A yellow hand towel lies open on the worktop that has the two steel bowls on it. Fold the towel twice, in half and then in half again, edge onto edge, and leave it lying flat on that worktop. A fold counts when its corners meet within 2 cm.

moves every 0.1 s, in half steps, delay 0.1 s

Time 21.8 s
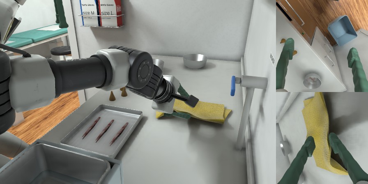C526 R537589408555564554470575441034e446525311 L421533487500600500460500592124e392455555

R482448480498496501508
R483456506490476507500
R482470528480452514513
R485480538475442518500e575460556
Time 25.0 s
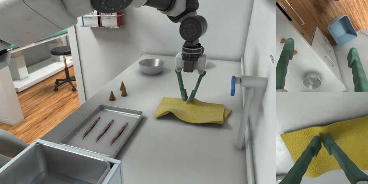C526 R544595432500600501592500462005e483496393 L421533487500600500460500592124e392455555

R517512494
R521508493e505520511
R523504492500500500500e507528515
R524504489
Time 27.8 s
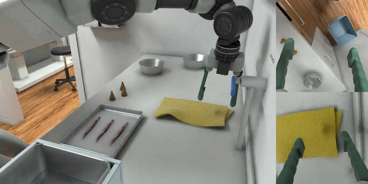C526 R562587412502598519592506462086e485502390 L421533487500600500460500592124e392455555

R512542492505502497500
R505526497
hold
R501500502500500500500
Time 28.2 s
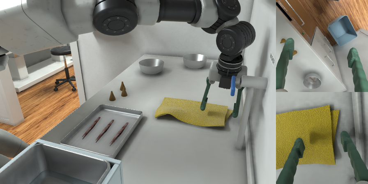C526 R564594411503597522592506462086e486508387 L421533487500600500460500592124e392455555

hold
R500500500
hold
R500506500
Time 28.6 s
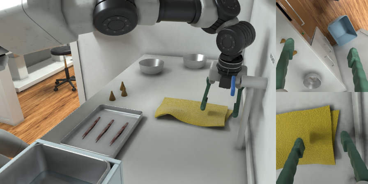C526 R565594411503597522592506461086e486508387 L421533487500600500460500592124e392455555

R502514499
R502520499
R503518501
R501510502
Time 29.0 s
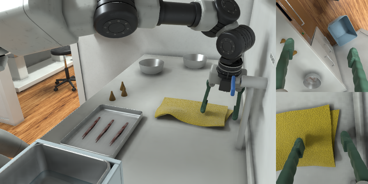C526 R565597411503597522592506461086e486510387 L421533487500600500460500592124e392455555

R500502500
hold
hold
hold
R501504502
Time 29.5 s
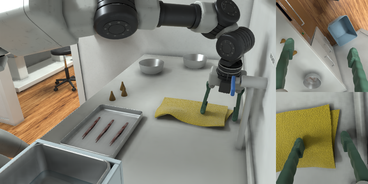C526 R565598411503597522592506461086e486511387 L421533487500600500460500592124e392455555

R501506502
R501508502
R501508502
R501510502
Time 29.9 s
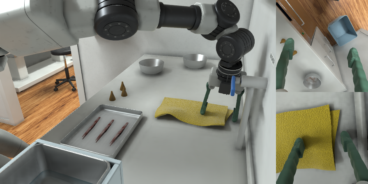C526 R565599411503597522592506462086e486511388 L421533487500600500460500592124e392455555

R501508502499500498486
R496506502501498497500
R493506503502498499475
R495506503
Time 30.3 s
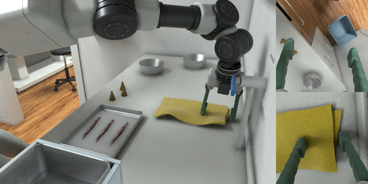C526 R564599412503597523592506462071e486511386 L420533487500600500460500592124e392455555

R495508504500500500490
R495508503500500500490
R495506503500500500490
R495508503500500500490
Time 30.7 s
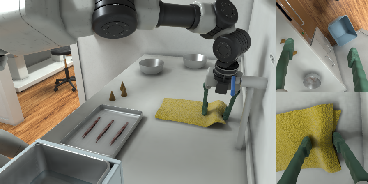C526 R562599413502597524592507463048e486510384 L420533487500600500460500592124e392455555

R493508503500500500490
R493508503500500500490
R492508502500500500490
R492508502500500500490
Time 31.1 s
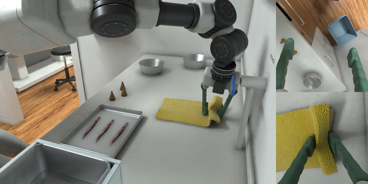C526 R560599413501597524592508463029e486509382 L420533487500600500460500592124e392455555

R495508503500500500490
R498508501498500501490
R500508500
R500508500500500500500
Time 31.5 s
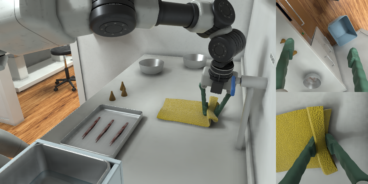C526 R559599414501597524592508463015e486508381 L420533487500600500460500592124e392455555

hold
R502508499500500500496
hold
hold
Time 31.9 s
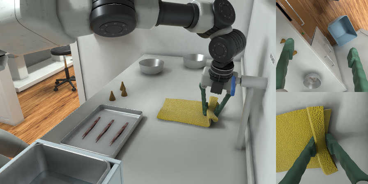C526 R559599414500597524592509463014e486509381 L420533487500600500460500592124e392455555

R500484500491500491500
R496462502481500482500
R483448506475502481500
R471450514475504481500
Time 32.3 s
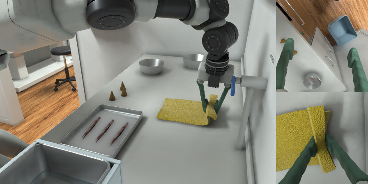C526 R559594414508598515592498462013e484504377 L421533487500600500460500592124e392455555

R458460519475504479500
R450476521474506477500
R448488520474506472500
R448494520474504468500
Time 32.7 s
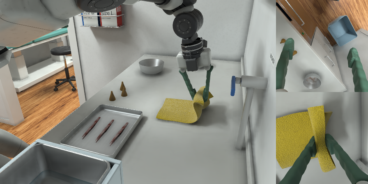C526 R549587418525597496589475461013e481494372 L421533487500600500460500592124e392455555

R452500520477504460500
R456508520478502457500
R460518519483502464500
R461526516488502475500
